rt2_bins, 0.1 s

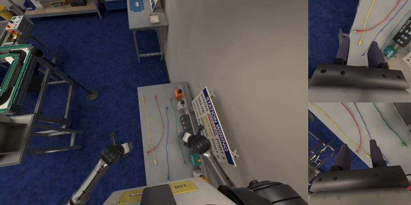R 222 -216 300, 30 16 -94, -55 -77 -31, 43. L 214 168 298, 14 -25 -96, 19 -94 28, 42. Base. Camera 215 -8 1033, 36 -5 -93, -14 -99 0

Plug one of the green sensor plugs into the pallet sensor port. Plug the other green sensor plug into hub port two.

0 123 132 123 115 124 147 152 118 132 128 137 118 114 159 128 128 128
